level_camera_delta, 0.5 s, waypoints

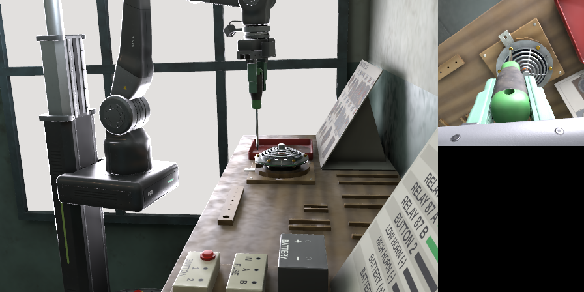R 93 146 1247, 0 100 0, 59 0 81, 31. Base. Camera 378, -1 23 97, 100 4 0

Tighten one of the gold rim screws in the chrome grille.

R501512499500500500490 B500500500
